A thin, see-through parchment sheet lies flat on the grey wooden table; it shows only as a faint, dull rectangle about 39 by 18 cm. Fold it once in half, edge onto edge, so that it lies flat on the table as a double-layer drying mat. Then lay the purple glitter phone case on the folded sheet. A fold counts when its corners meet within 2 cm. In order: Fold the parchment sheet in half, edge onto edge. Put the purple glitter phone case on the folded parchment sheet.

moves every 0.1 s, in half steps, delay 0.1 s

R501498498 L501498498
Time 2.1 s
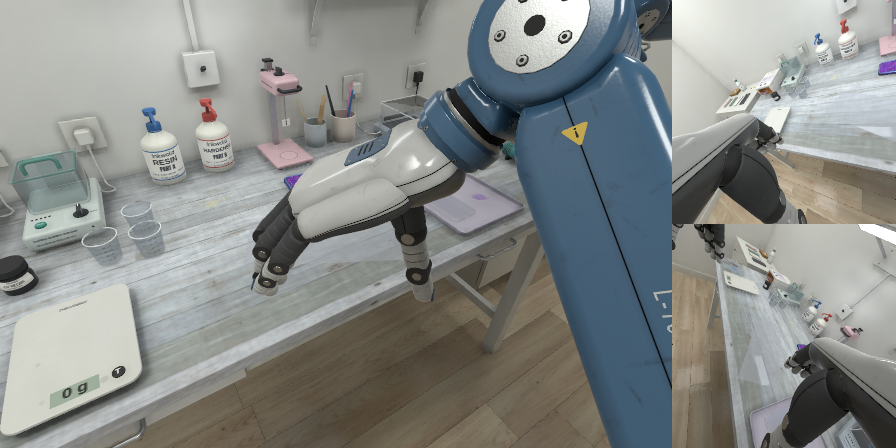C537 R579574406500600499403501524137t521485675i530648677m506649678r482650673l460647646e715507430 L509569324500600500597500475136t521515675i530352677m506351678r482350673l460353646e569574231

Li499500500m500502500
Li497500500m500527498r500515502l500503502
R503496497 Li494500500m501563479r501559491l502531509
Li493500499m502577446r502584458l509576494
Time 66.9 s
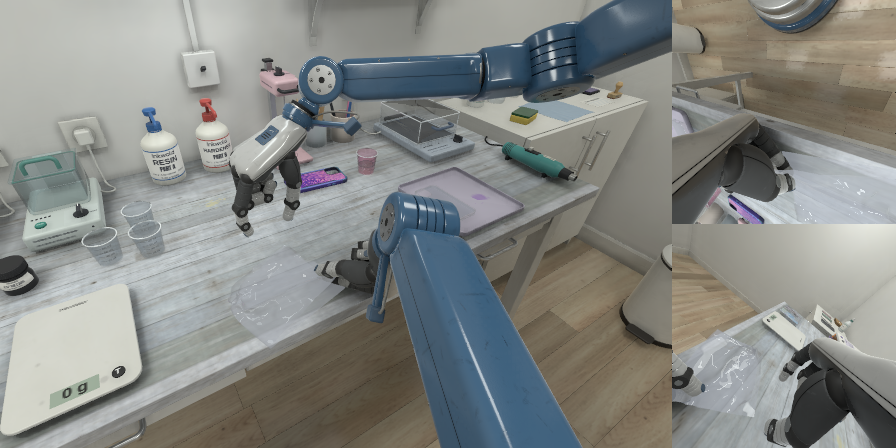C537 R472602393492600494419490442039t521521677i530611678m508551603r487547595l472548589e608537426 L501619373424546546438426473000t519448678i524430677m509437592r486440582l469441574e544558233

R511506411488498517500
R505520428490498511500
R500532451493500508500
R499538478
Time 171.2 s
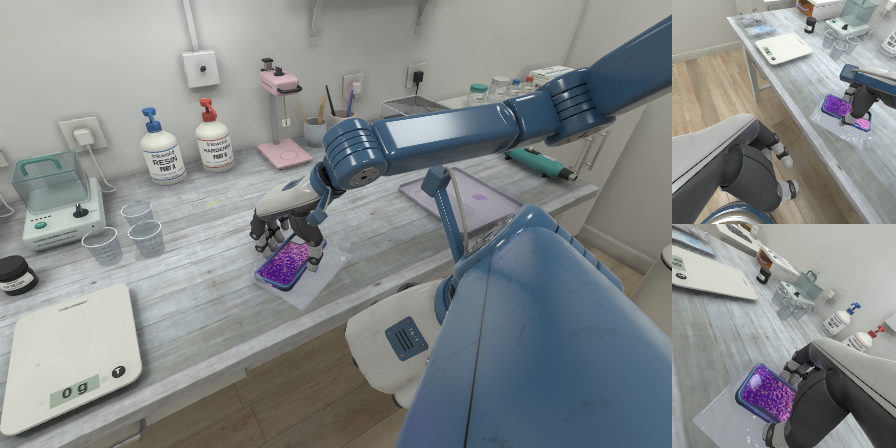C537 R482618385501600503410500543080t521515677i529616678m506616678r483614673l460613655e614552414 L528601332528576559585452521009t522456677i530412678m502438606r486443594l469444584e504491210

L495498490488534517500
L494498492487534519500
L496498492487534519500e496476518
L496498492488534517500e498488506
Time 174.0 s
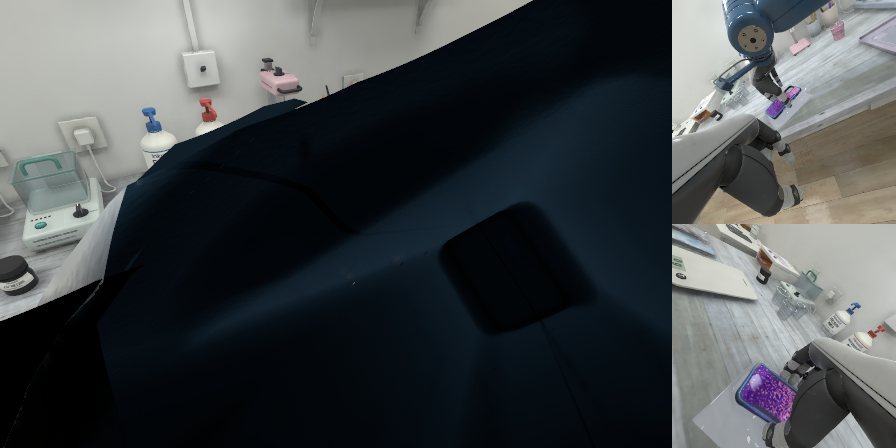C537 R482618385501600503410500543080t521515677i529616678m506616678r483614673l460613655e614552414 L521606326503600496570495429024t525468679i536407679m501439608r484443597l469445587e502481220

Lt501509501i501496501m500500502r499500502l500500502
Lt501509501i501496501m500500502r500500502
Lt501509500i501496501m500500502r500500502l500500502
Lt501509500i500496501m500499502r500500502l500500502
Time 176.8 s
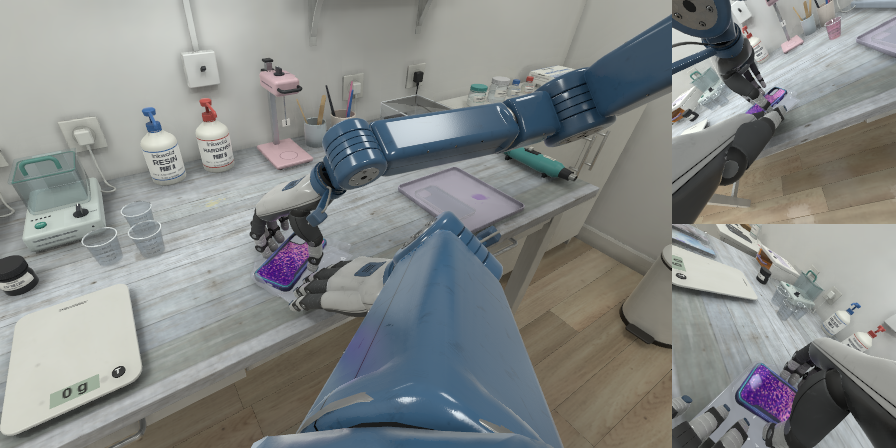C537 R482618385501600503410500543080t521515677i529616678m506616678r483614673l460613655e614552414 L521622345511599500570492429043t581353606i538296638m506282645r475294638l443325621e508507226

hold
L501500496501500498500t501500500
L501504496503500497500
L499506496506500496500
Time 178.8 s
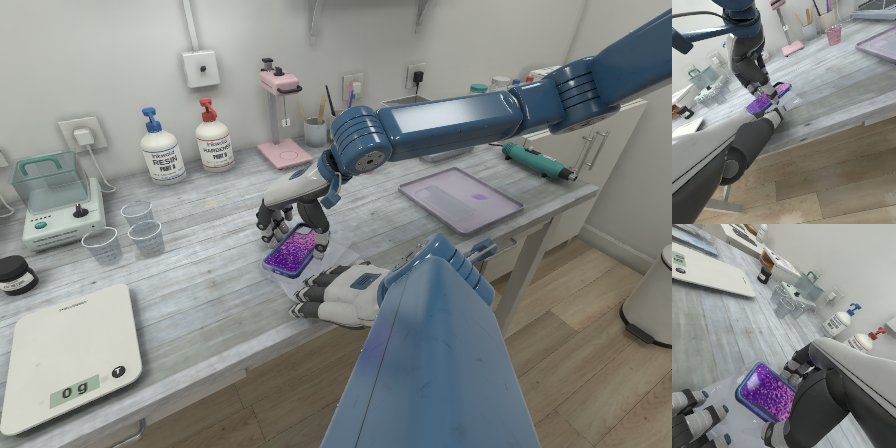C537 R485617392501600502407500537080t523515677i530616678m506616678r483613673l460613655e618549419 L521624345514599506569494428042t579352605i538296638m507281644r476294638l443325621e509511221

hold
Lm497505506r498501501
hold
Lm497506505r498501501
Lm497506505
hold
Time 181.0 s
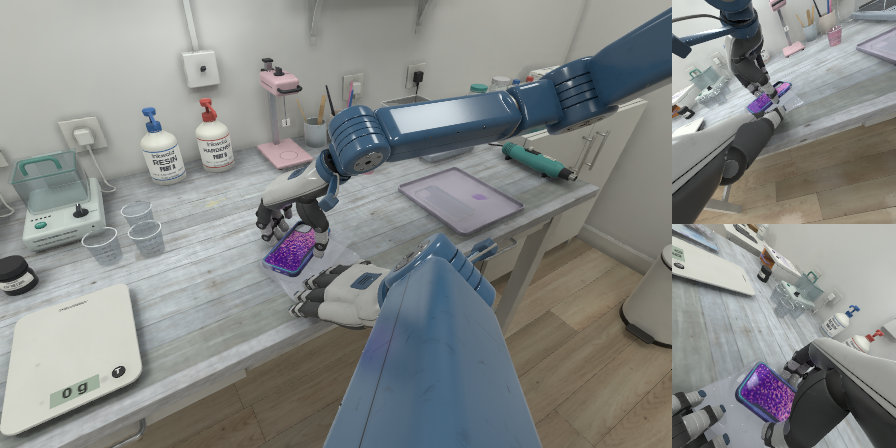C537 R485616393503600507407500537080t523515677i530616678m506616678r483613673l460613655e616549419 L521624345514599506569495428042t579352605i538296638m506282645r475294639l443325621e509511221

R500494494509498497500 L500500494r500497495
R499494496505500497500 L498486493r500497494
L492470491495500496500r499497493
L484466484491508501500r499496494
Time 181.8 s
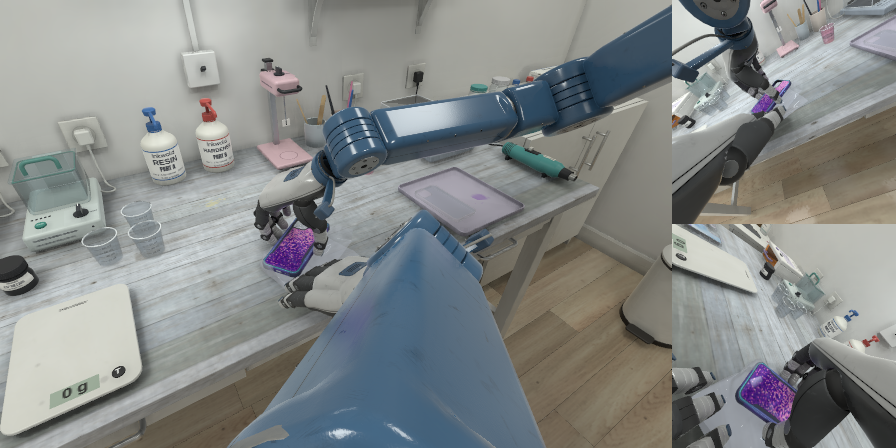C537 R485615392505599513407500537080t521515677i530616678m506616678r483613673l460613655e614549418 L516617340511599498562491422041t579352605i538296638m505284647r475292635l443325621e505499222

L450476473484528511500
L448478474485528514500
L444478479485528514500e495454521
L442480483483528513500e498480506
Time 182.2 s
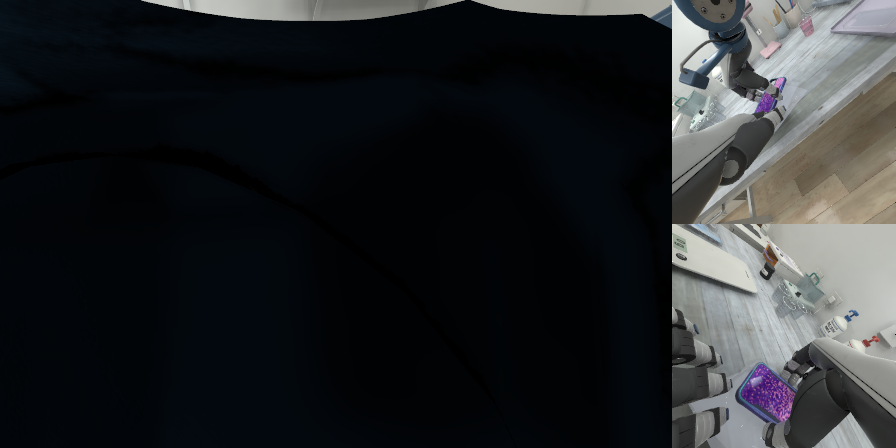C537 R484615392505599513407500537080t521515677i530616678m506616678r483613673l460613655e614549418 L505613334500599485545487412042t579352605i538296638m506282645r475294638l443325621e503484226

L446482486484528511500e499492502
L444482490485528514500e500492513
L442484495485528514500e501498515
L445486500485528514500e502494526
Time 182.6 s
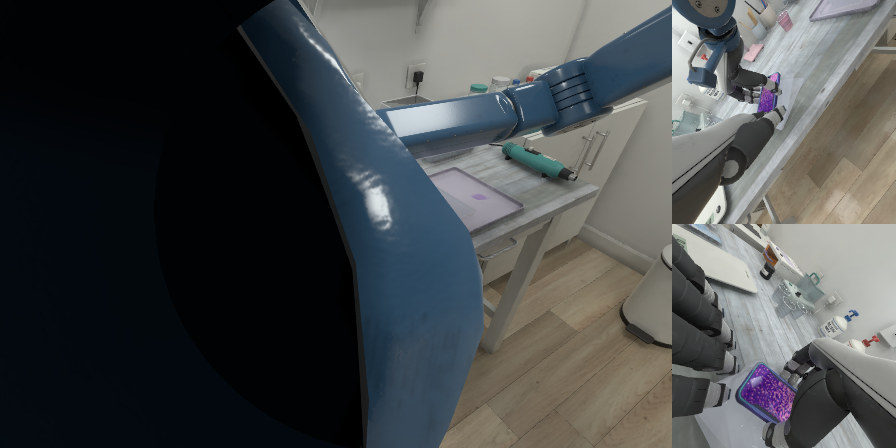C537 R485615392505599513407500537080t521515677i530616678m506616678r483613673l460613655e614549418 L492610331487596475528480406042t579352605i538296638m506282645r475294638l443325621e502480227

L447490506485528512500
L454488512487526513500
L460490512490522511500
L471492511490518509500
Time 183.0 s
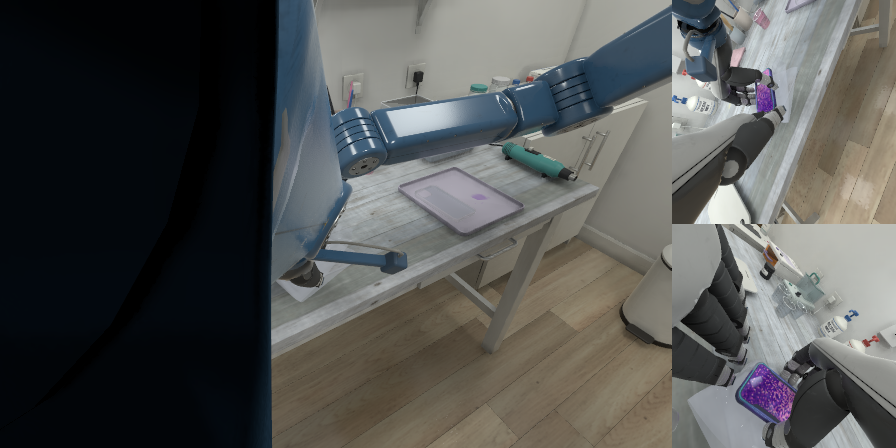C537 R485615392505599513407500537080t521515677i530616678m506616678r483613673l460613655e614549418 L480608332474591469511471405042t579352605i538296638m506282645r475294638l443325621e503476233

L478494508494514506500
L490494505
hold
hold
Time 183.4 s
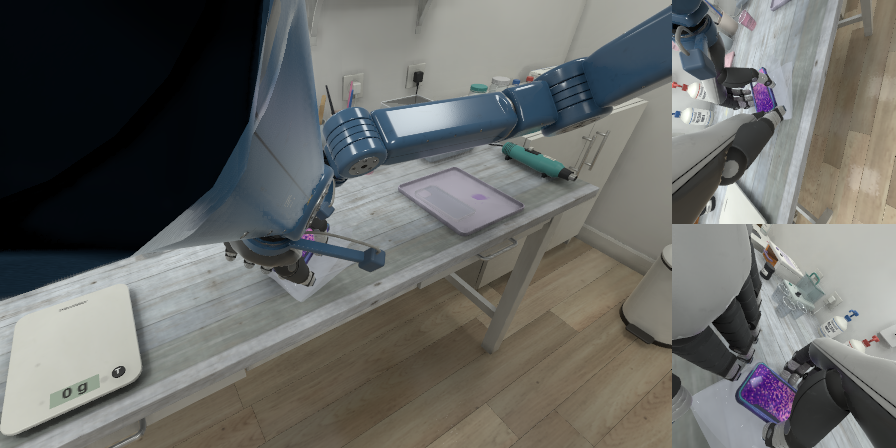C537 R485615392505599513407500537080t521515677i530616678m506616678r483613673l460613655e614549418 L475607334466588467503466406042t579352605i538296638m506282645r475294638l443325621e503474238

hold
hold
L503498499499500502500
hold
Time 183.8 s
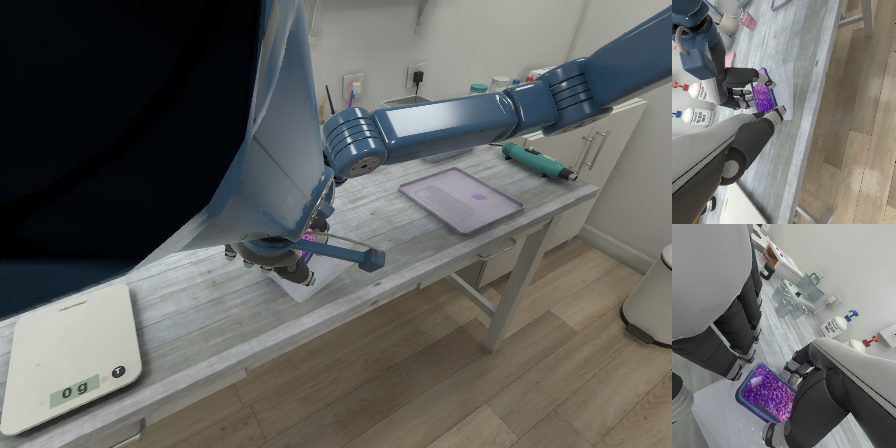C537 R485615392505599513407500537080t521515677i530616678m506616678r483613673l460613655e614549418 L475607334466588468503467406042t579352605i538296638m506282645r475294638l443325621e503474238

hold
L502508507
L503518516
L505524516
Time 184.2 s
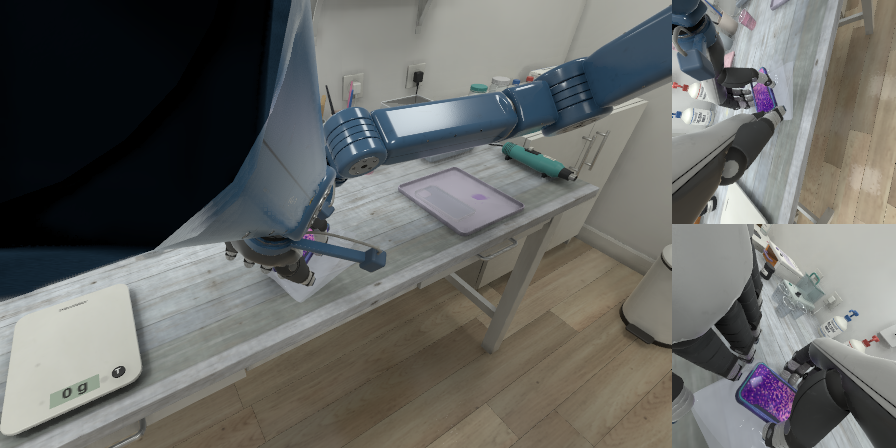C537 R485615392505599513407500537080t521515677i530616678m506616678r483613673l460613655e614549418 L475607335466588467503466406042t579352605i538296638m506282645r475294638l443325621e503475239

L503524509
L504526501
L501524496
L502524494
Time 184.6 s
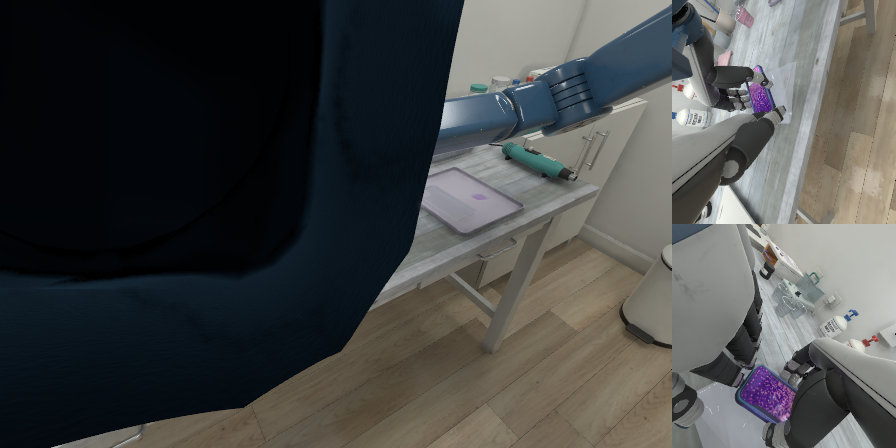C537 R485615393505599513407500537080t521515677i529616678m506616678r483614673l460613655e614549418 L475612338466588468503467406042t579352605i538296638m505282645r475294638l443325621e504479243

L502520494
L503514497m503501501
L503510497
R501498503 Li501501500m504502502
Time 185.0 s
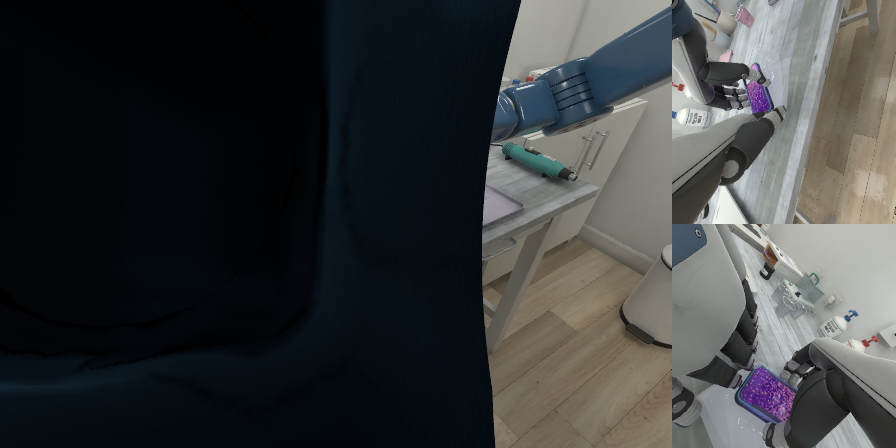C537 R485615392505599513407500537080t521515677i529617678m506616678r483614673l460613655e614549418 L475615338466589470503469405042t579352605i537296637m504281644r475294638l443325621e505482242

R500498506
R500498513 Lm504502502
R501496515e497490508 Li501501502m504502503
R502496518 Li501502502m505503503
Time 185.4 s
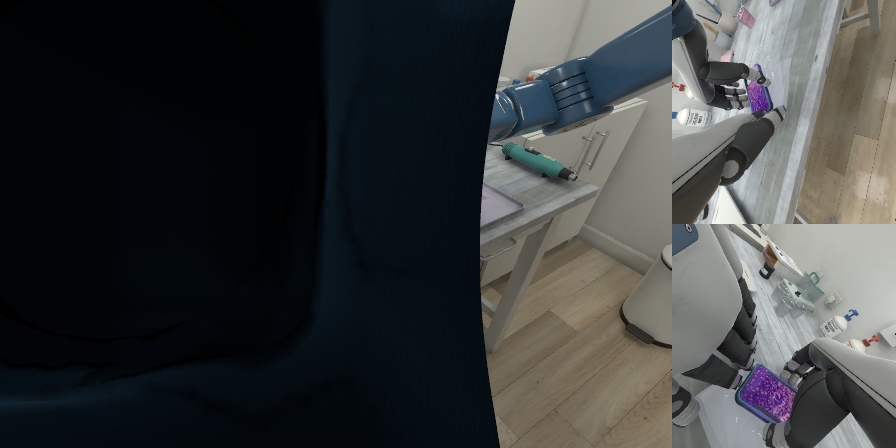C537 R484615394505599513407500536080t521515677i530616678m506616678r483614673l460613655e614548418 L475616338466589471503470405043t579352605i537295636m505281643r475294638l443325621e505483242

R503496516 Li501502503m505503504
R503498516 Lm504504504
R501496515 Li502502503m504504505
Li502503503m503505506
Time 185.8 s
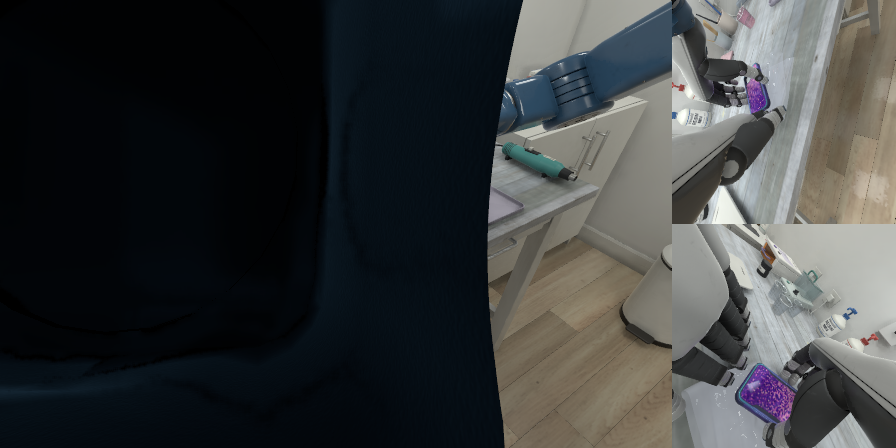C537 R485615397505599513407500536080t521515677i530616678m506616678r483613673l460613655e615547420 L475616339466589470503470405043t579352605i537295636m507280642r475294638l443325621e505483242

hold
Li502503503m501505505
Li502503503m501505505
hold
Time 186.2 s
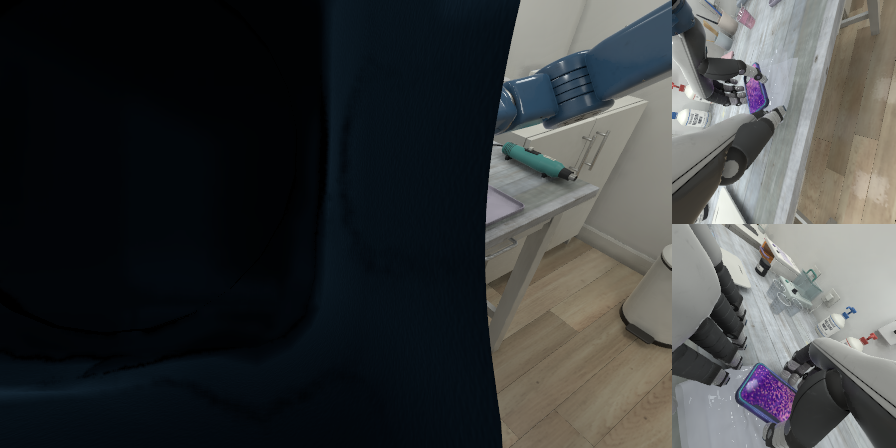C537 R485615398505599513407500536080t521515677i530616678m506616678r483613673l460613655e615546420 L475616339466589471503470405042t579352605i538296637m508282644r475294638l443325621e505483242

hold
Li502503504m501504505
hold
Lm500503504
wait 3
Lm500503503
hold
R502494501499500502500
R501484504497500503500
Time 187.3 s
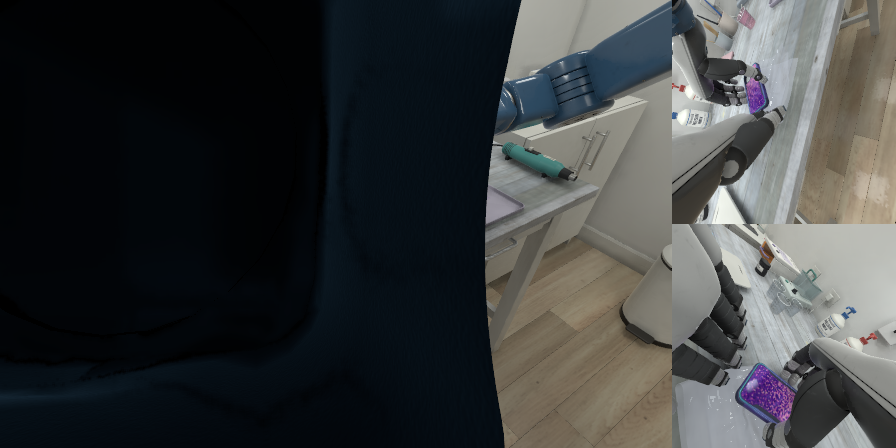C537 R485615398505599513407500536080t521515677i530616678m506616678r483613673l460613655e615546420 L475616339466589471503470405041t579352605i538296637m507283646r475294638l443325621e505483242

R503470509495500503500 Lm500502502
R503458516492500504500
R506454521491496503500
R509454528491486501500
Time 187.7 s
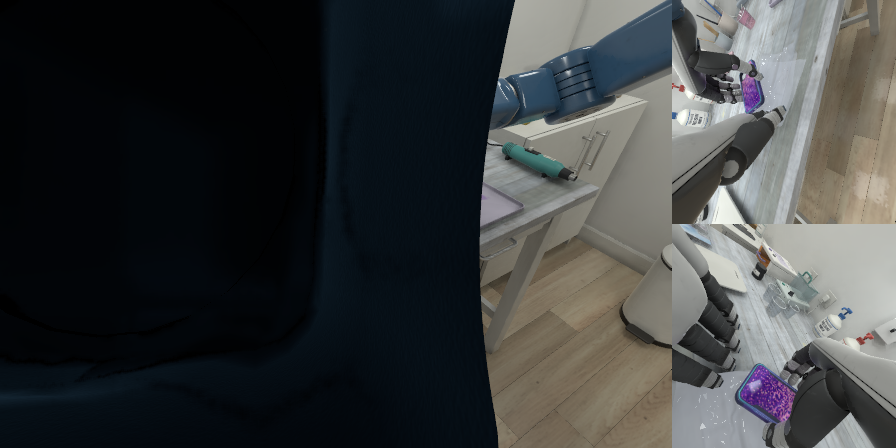C537 R485610400503599510407499536080t521515677i530616678m506616678r483613673l460613655e617545423 L475616339466589471503470405041t579352605i538296637m506283645r475294638l443325621e505483242

R513456532493476502500
R514462532493470502500 Lm500501502
R518472529496466501500
R519480532496464499500 Li503504504
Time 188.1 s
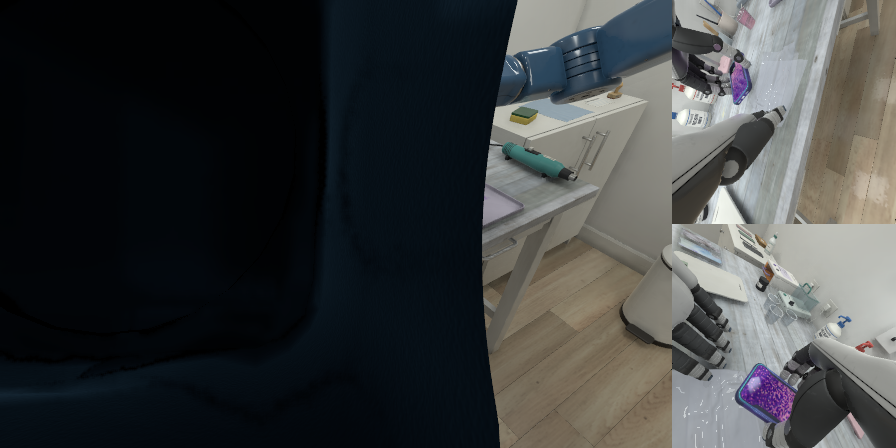C537 R487602406501600505403500522080t521515677i530616678m506616678r483613673l460613655e623537431 L475616339466589471503470405041t579352605i538296637m506283645r475294638l443325621e505483242

R521488530496464499500 Lm501501501
R523492533497464501500 Lm501500500
R525496532497464501500 Lm501500499
R529496533498464499500 Lm501500500
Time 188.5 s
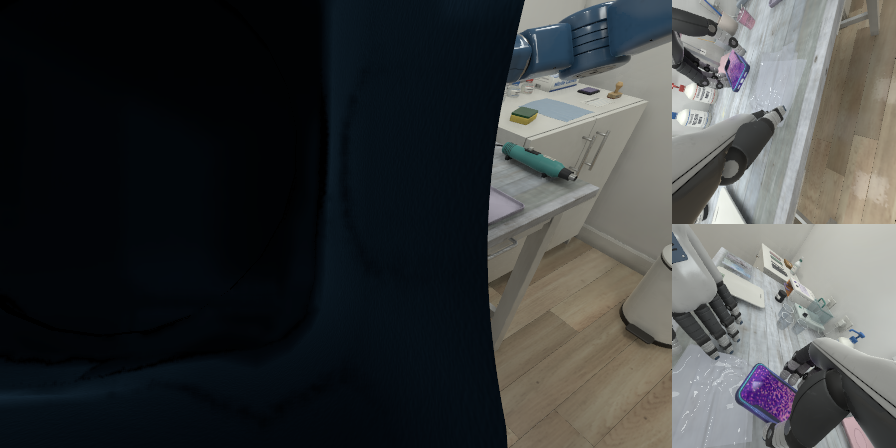C537 R491600412500600504400500496080t521515677i530616678m506616678r483613673l460613655e628528439 L475616338466589471503470405041t579352605i538297637m506283646r475294638l443325621e505483241

R532498530498464499500
R534498530500464500500
R535498529498464499500
R533496528498466499500
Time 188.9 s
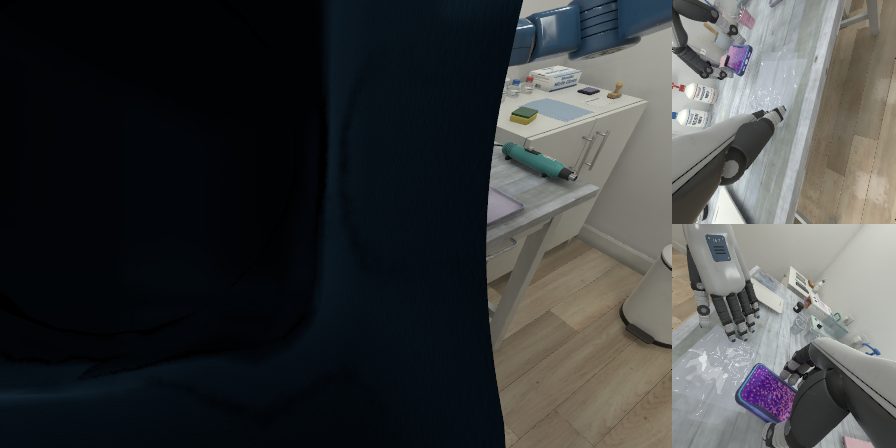C537 R497600419499600504404500471080t521515677i530616678m506616678r483613673l460613655e633521444 L475616338466589471503470405042t579352605i538296637m506282645r475294638l443325621e505483241

R533498526498468499500
R531498521498470499500 Lm500501500
R530498518499474497500 Li502503504
R527498515501478498500
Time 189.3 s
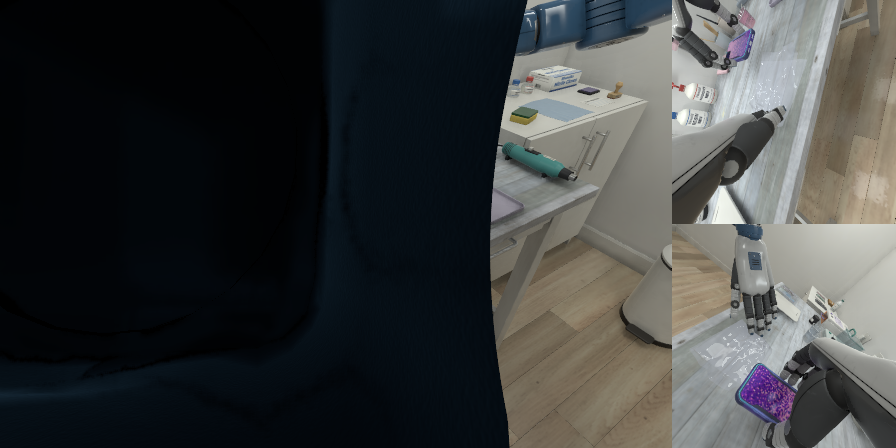C537 R503599424498600503414499449080t521515677i530616678m506616678r483613673l460613655e636517446 L475616338466589471503470405041t579352605i538296637m506282645r475294638l443325621e505483241

R520500509501484498500
R511500504 Lm501502502
Li502503503m501500501
hold
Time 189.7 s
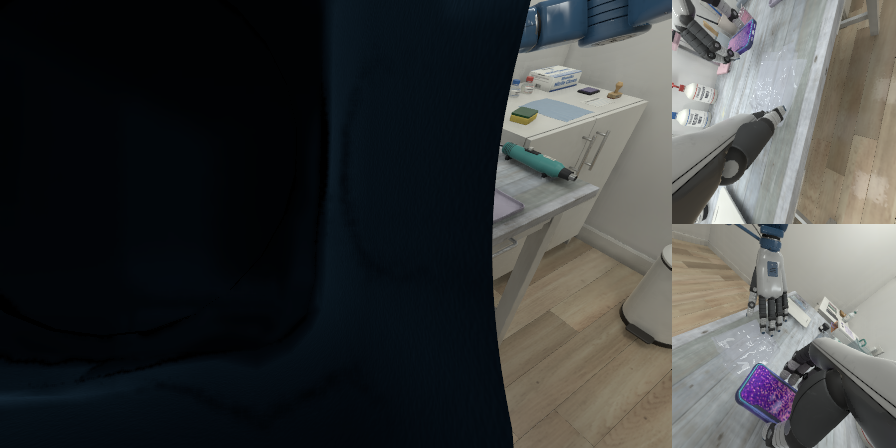C537 R507600427497600503421500439080t521515677i530616678m506616678r483613673l460613655e637517446 L475616338466589471503470405041t579352605i538296638m506283645r475294638l443325621e505483241

Lm501501502
R503496491e489498501 Lm500501501
R510496476500502500500
R515496461500506500500
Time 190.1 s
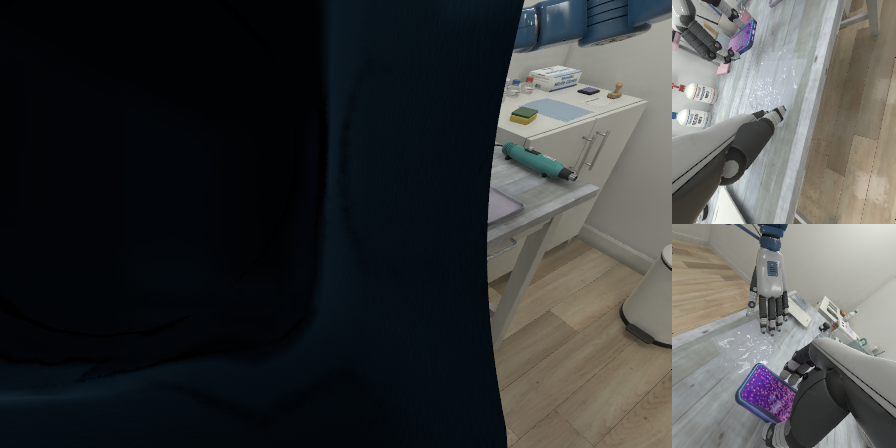C537 R507600427498600503420500439080t521515677i530616678m506616678r483613673l460613655e637516447 L475616338466589471503470405041t579352605i538296637m506283645r475294638l443325621e505483241

R520496448500508500500
R522498436500508500500 Lm501500500
R521498425500510500500
R517496417499512502500 Li502504504
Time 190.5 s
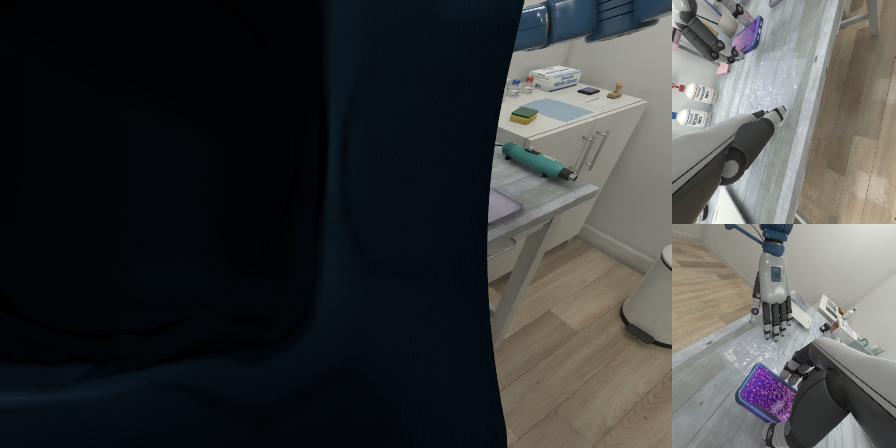C537 R511600417499600503417500443080t521515677i530616678m506616678r483613673l460613655e641515448 L475616338466589471503470405041t579352605i538296637m506282645r475294638l443325621e505483241

R510496413499512502500
R502500412500510500500
R485504419498508499500
R473512430498508499500
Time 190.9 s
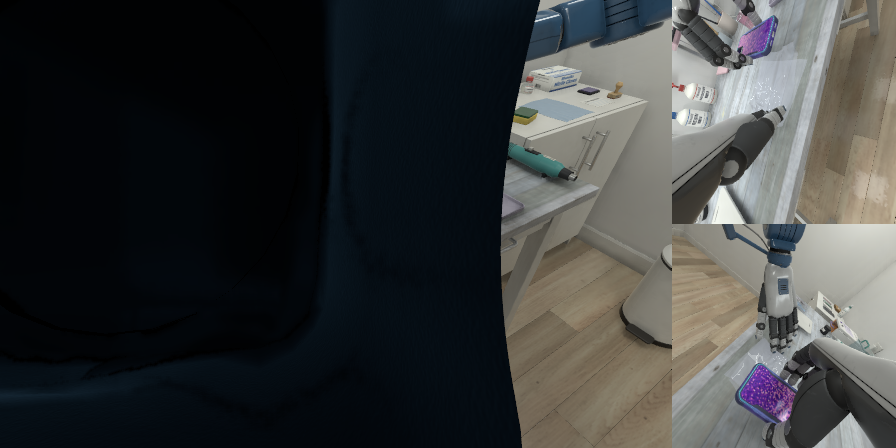C537 R513600400498600503413500451080t521515677i530616678m506616678r483613673l460613655e641517447 L475616338466589471503470405041t579352605i538296637m506282645r475294638l443325621e505483241

R469520447500506500500
R477526463
R490530480
R501530492499500502500
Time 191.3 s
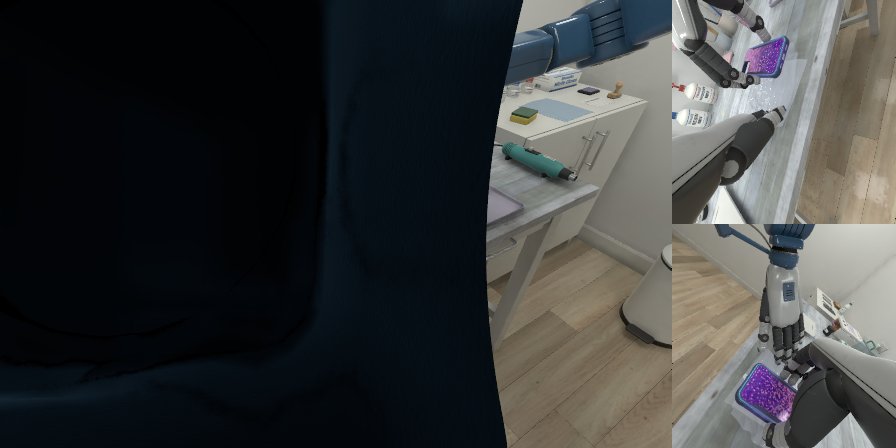C537 R507604389499600503411501455080t521515677i530616678m506616678r483613673l460613655e635525442 L475616338466589471503470405041t579352605i538296637m506282645r475294638l443325621e505483241

R506524502
R508518503
R509514503
R511514506
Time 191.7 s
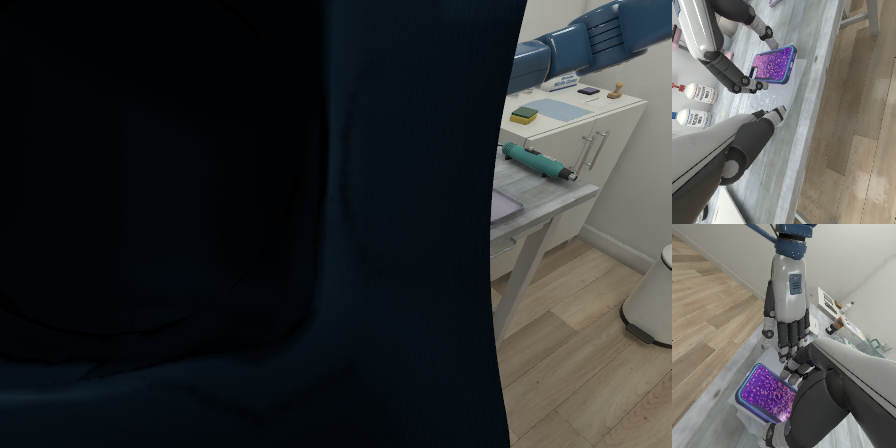C537 R507609389499600502411500455080t521515677i530616678m506616678r483613673l460613655e635528440 L475616338466589471503470405041t579352605i538296637m506282645r475294638l443325621e505483241

R512512508
R513512506
R511512506 Li501504505
R509514505
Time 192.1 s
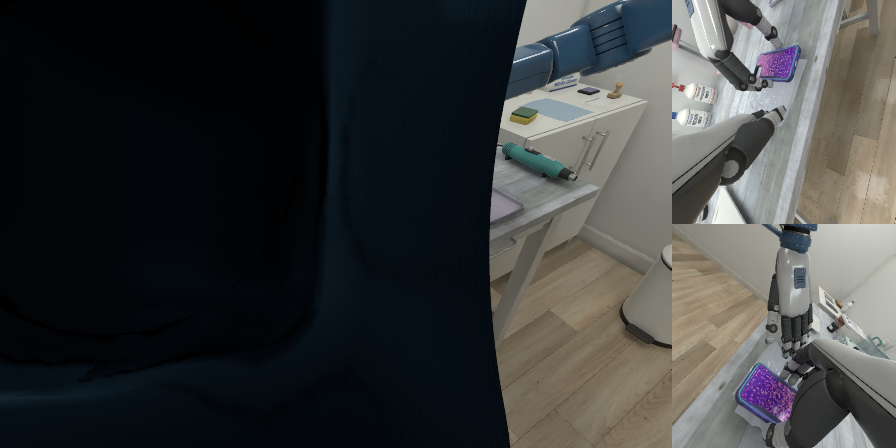C537 R509613390499600502411500455080t521515677i530616678m506616678r483613673l460613655e637528441 L475616338466589471503470405041t579352605i538296637m506282645r475294638l443325621e505483241

R508514507
R507516504
R506514502502502501500 Li502503504
R505510497
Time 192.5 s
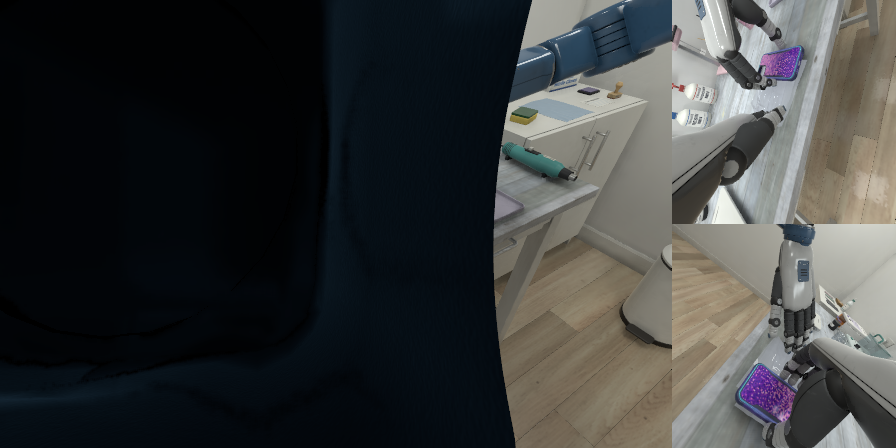C537 R511616392499600502411500455080t521515677i530616678m506616678r483613673l460613655e638528441 L475616338466589471503470405041t579352605i538296638m506282645r475294638l443325621e505483241

R503504497
Li502504504
hold
R503500499
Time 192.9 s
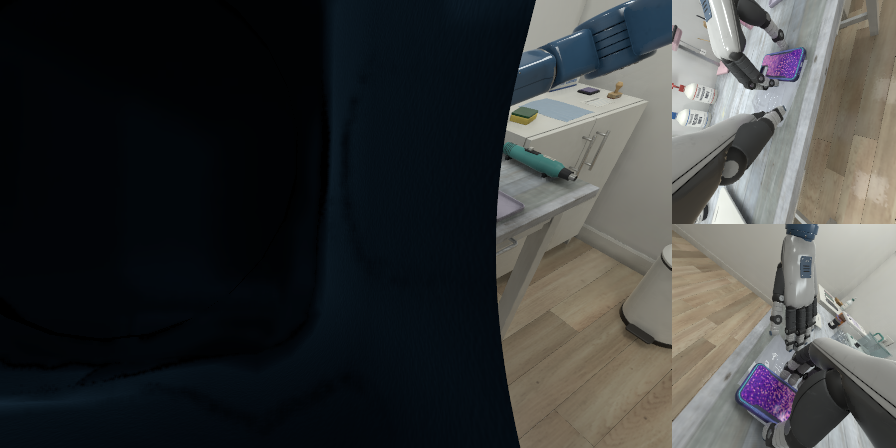C537 R511618392498600503410500456080t521515677i529616678m506616678r483613673l460613655e639529440 L475616338466589471503470405042t579352605i538296638m506282645r475294638l443325621e505483241

Li502503503
hold
R501500498
Lm500500501
R497502497
R495500496
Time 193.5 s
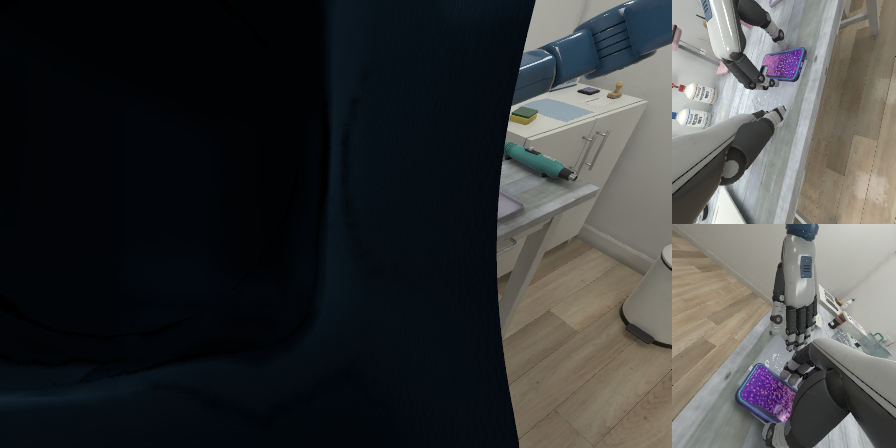C537 R511618392498600503410500456080t521515677i529616678m506616678r483613673l460613655e639529440 L475616338466589471503470405042t579352605i538296637m506281644r475294638l443325621e505483241

R494500494 Lm500499499
R492500493 Lm500501500
R490500492500502500500 Lm500501501
R490500492 Lm501500500
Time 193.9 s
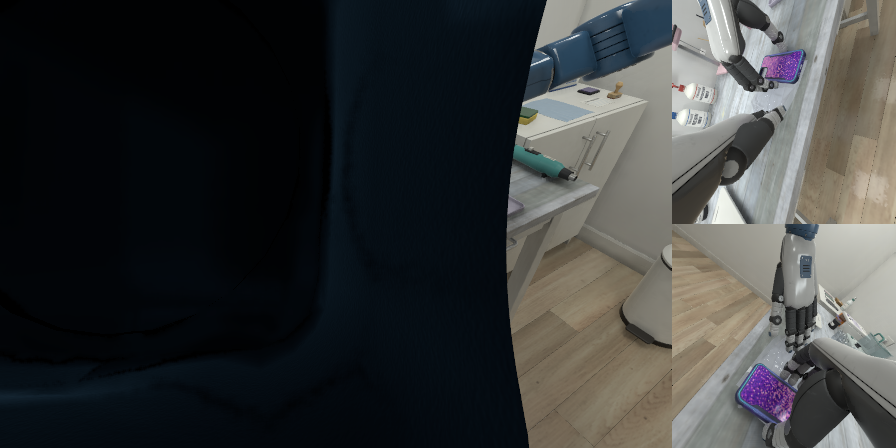C537 R510618391498600503410500456080t521515677i530616678m506616678r483613673l460613655e638530440 L475616338466589471503470405042t579352605i538296637m506281644r475294638l443325621e505483242

Lm501501501
hold
hold
hold
Li503503504
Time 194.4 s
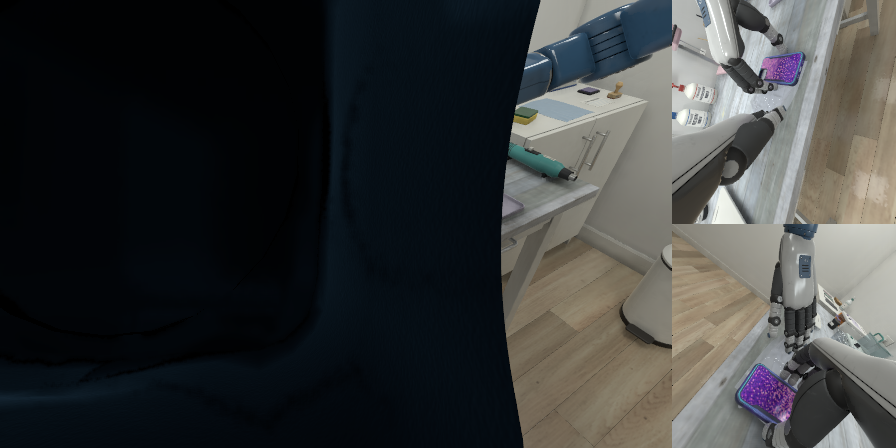C537 R509618391498600503410499456080t521515677i530616678m506616678r483613673l460613655e637530439 L475616338466589471503470405042t579352605i538296637m506282644r475294638l443325621e505483241

Lm501501501
hold
Li503503503m501501501
hold
Li503502502
Li503503503
hold
hold
Lm500501501
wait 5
Li502504504
hold
hold
hold
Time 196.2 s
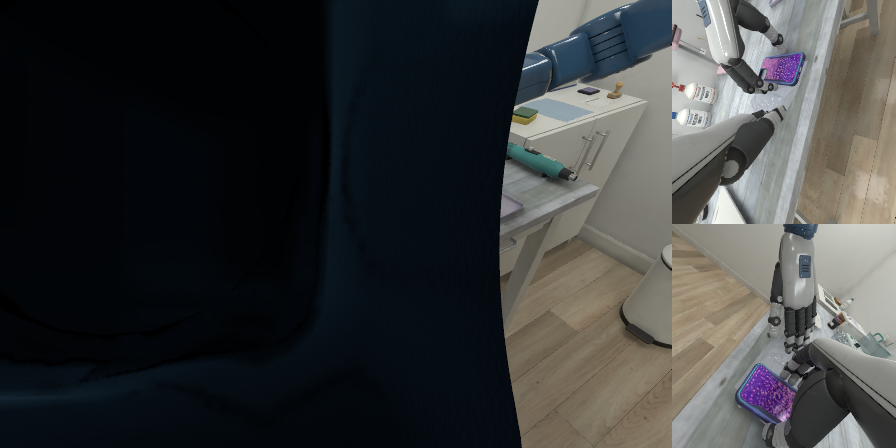C537 R509618391498600503410499456080t521515677i530616678m506616678r483613673l460613655e637530439 L475616338466589471503470405041t579352605i538297638m506282645r475294638l443325621e505483241

hold
hold
Li502504505
hold
Li503503504
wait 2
L501494492
L501478492
L492460491
L484448490i500501501m500499500
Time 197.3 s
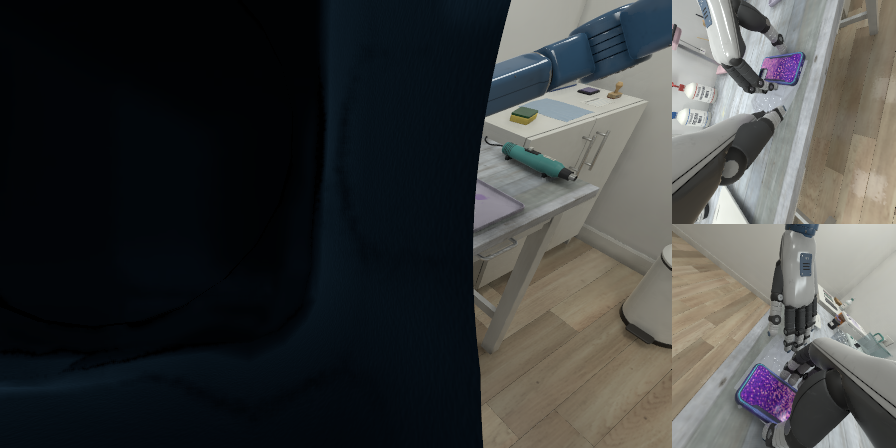C537 R509618391498600503410499456080t521515677i530616678m506616678r483613673l460613655e637530439 L475614337466589469503468405040t579352605i540298640m506283645r475294638l443325621e504481241

R499500497 L477450486i498498498m500499499e498456506
R496500494 L473462485i497497497e502448520
R492500493 L481476487e504456525
R492500493501502498500 Li499499498
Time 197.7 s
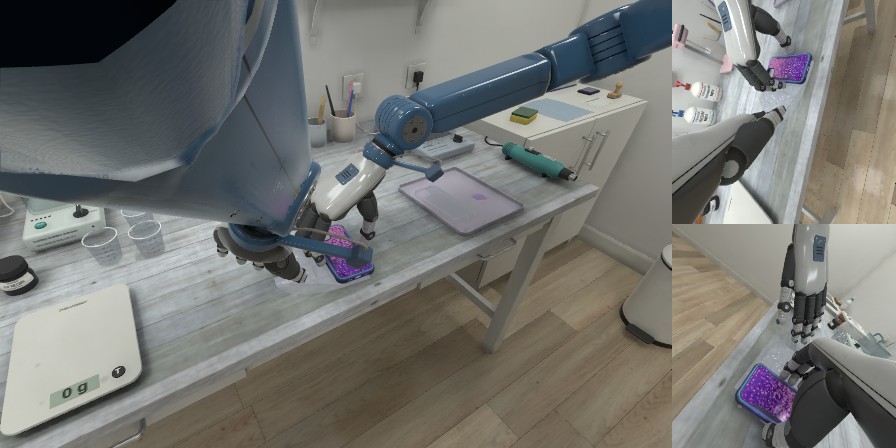C537 R508618390498600503410499456080t521515677i529616678m506616678r483613673l460613655e636531439 L471605336465588468503467406041t579352605i539297639m506282645r475294638l443325621e504471242

R492500493
R492500491
R492500491
R492500491
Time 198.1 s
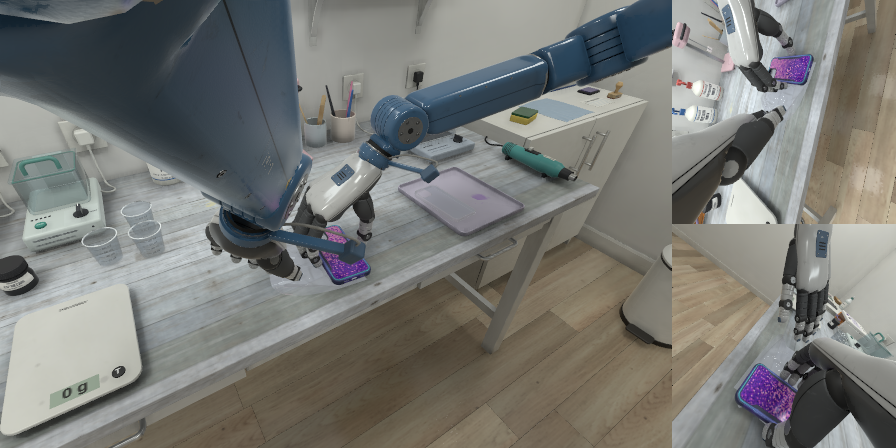C537 R506618389499600503410500457080t521515677i529616678m506616678r483613673l460613655e635531438 L469604335466588467503466406042t579352605i538296637m506282644r475294638l443325621e504468243

R492500491
R492500491
hold
R499500496
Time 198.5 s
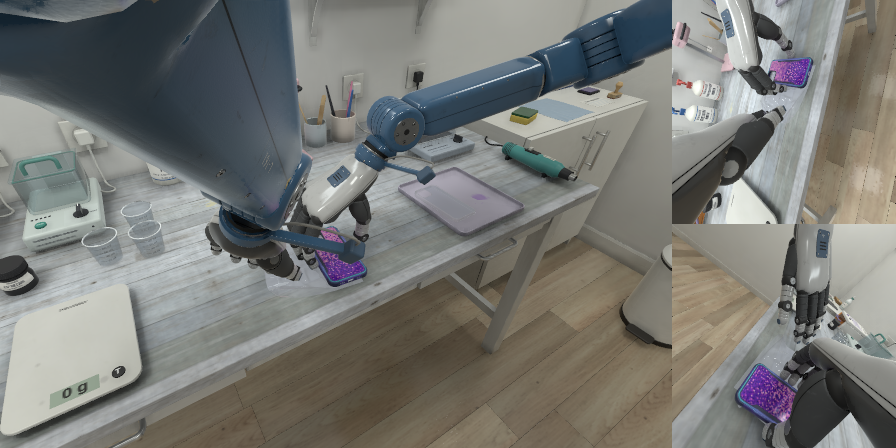C537 R505618388499600503410500457080t521515677i529616678m506616678r483613673l460613655e633532437 L469604335466588467503466406042t579352605i538296637m506282644r475294638l443325621e504468243

hold
hold
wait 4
L504500506500506506500e501522504
L506504513498512512500e501532503
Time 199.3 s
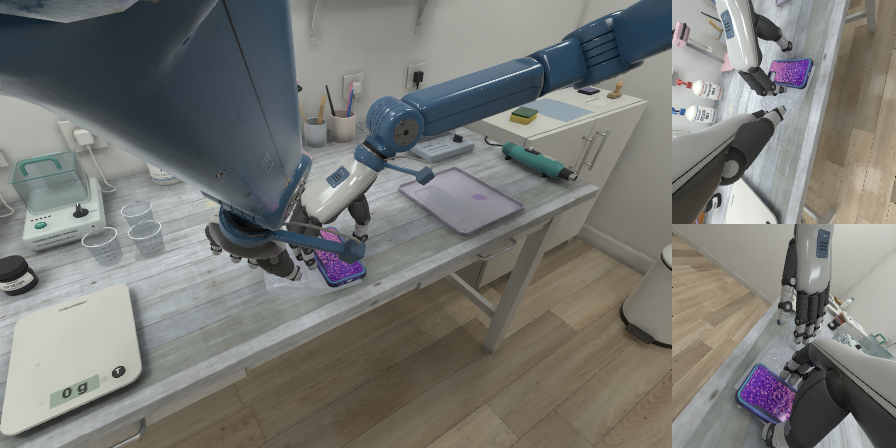C537 R504618388499600503410500457080t521515677i529616678m506616678r483613673l460613655e633533437 L469604335465588467503466406042t579352605i538296637m506282644r475294638l443325621e504468243

Re490500499 L509506516496516513500e504530512
L507504517495516515500
L504502518497516516500
L506506515497514514500
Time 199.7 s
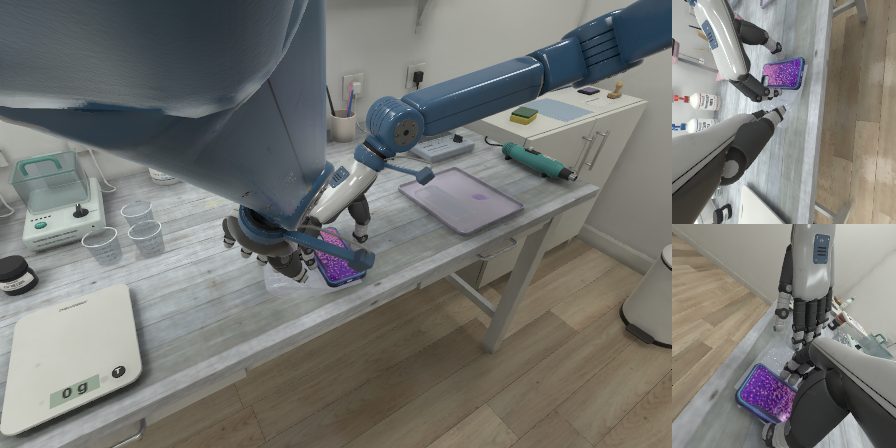C537 R504618388499600503410500457080t521515677i529616678m506616678r483613673l460613655e633532437 L469605339454583469497463407042t579352605i538296637m506282644r475294638l443325621e504472245

L506512508
L502520501499504504500
L494522492
L488516492
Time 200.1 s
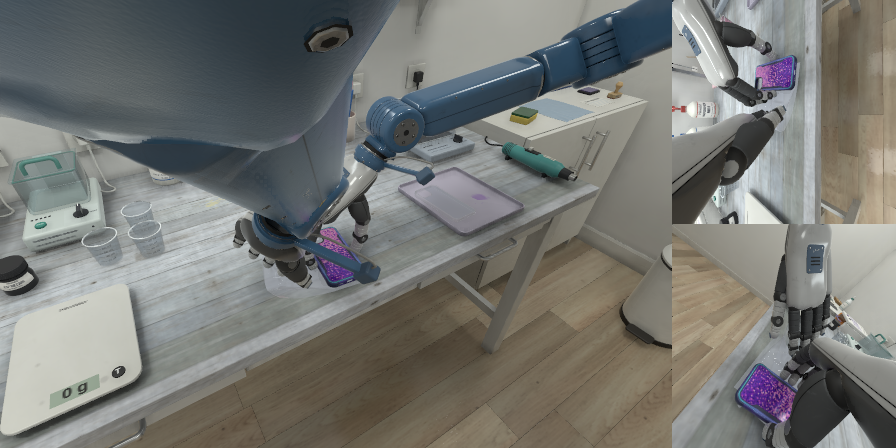C537 R504618388498600503410500457080t521515677i529616678m506616678r483613673l460613655e632532437 L470608341448580470494462408042t579352605i538296637m506282644r475294638l443325621e505474248

L482510490
L481510487
L483510488
L486510491e504508508
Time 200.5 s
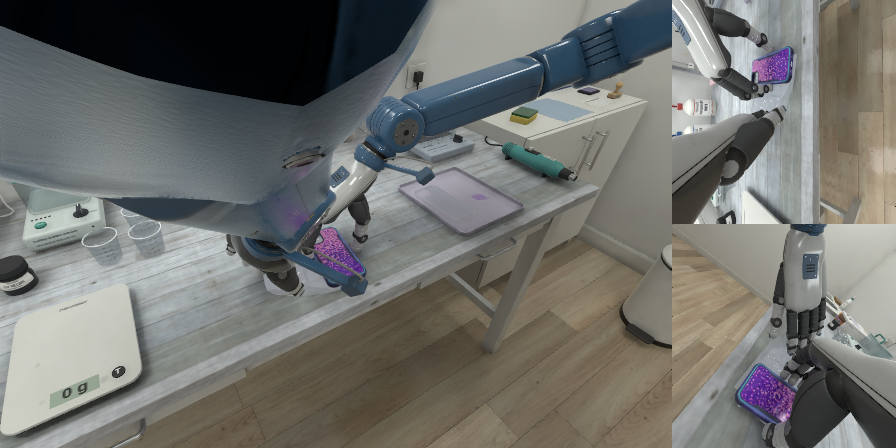C537 R504618388498600503410500457080t521515677i529616678m506616678r483613673l460613655e633532437 L466611339448580471493462408042t579352605i538296637m506282644r475294638l443325621e505476248

L494510494e504506512
L497510495i501501502
L499510496
Li502503503
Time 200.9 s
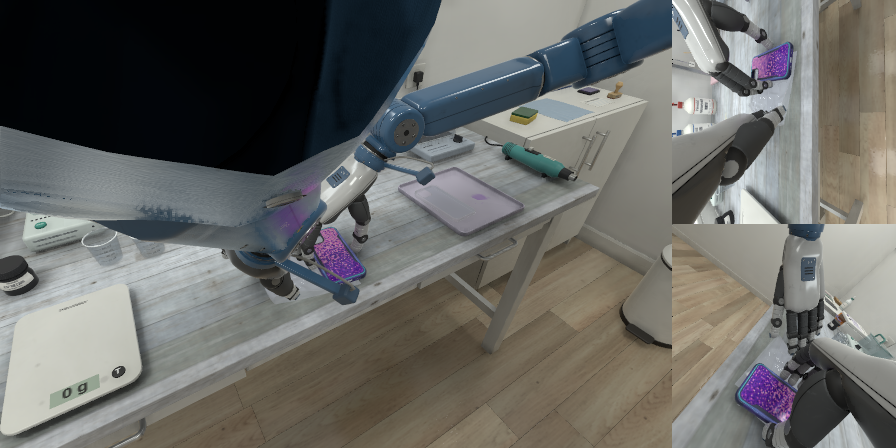C537 R504618388498600503410500457080t521515677i529616678m506616678r483613673l460613655e633532437 L464613339448581472493464407043t579352605i536294635m506282644r475294638l443325621e505477248

R497500497 Li503503504
R492500493 Li503503504
R490500492500502500500 L502504494i503504504
R490500492 Li504504504
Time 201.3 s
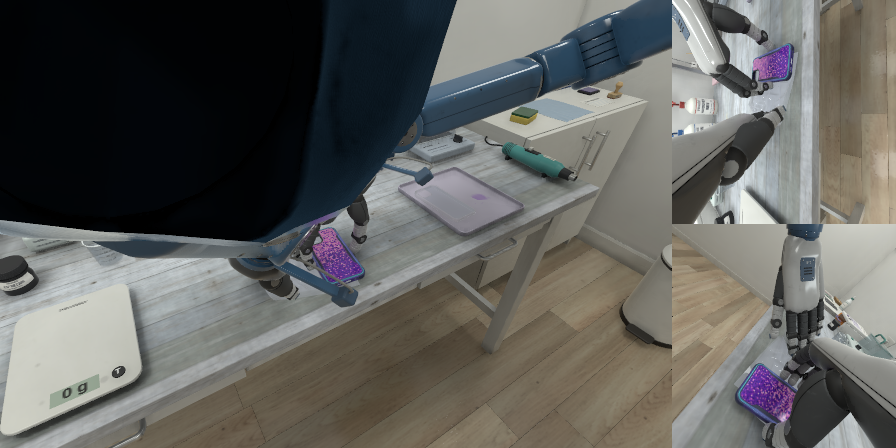C537 R503618387498600503410500457080t521515677i529616678m506616678r483613673l460613655e632533437 L464613339448581473493465407042t579352605i536295636m506282644r475294638l443325621e505478247

R490500492
R490500492
R494500494 Li505504504
hold
